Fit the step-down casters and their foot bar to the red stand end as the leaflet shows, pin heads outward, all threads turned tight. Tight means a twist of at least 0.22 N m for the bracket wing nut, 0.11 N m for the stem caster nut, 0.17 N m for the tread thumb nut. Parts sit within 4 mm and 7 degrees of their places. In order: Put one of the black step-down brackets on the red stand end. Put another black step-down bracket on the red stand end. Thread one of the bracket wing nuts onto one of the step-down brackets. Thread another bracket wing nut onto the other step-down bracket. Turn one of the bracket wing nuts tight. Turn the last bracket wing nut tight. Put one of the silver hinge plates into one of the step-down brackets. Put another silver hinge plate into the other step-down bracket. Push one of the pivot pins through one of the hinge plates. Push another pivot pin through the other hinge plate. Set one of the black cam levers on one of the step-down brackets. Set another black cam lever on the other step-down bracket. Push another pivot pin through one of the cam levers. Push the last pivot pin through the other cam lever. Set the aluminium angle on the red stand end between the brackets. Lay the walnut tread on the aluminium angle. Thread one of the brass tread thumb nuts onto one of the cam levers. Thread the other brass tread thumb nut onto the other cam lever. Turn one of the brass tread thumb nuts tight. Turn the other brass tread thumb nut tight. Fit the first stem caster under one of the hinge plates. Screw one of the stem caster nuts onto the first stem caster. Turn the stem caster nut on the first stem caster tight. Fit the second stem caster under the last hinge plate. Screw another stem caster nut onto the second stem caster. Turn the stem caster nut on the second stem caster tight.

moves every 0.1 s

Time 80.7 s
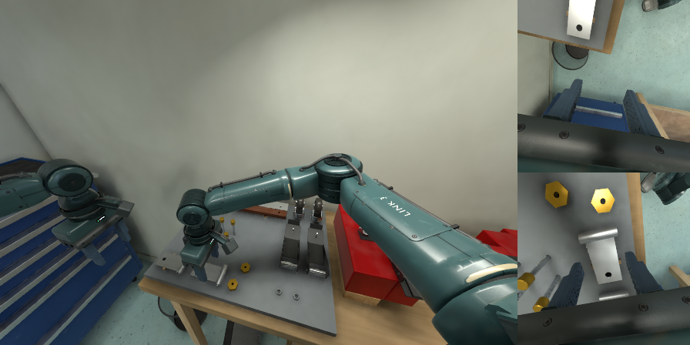C531 R468620320500600500476500403058e541548327 L411598321500600500476500403058e376541253 E485531

R500518500
R500519501
R500517500
R500512500500500500460
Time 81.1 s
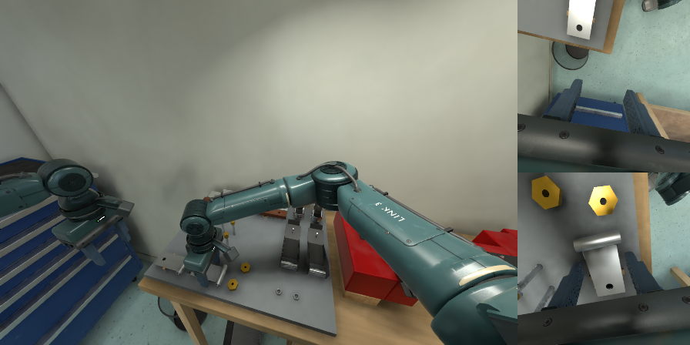C531 R468627320500600500477500403058e541552327 L411598321500600500476500403058e376541253 E485531

R500506500500500500460
R500502500500500500460
R500501500500500500460
R500501500500500500490
R500501500500500500490
R500499500500500500490
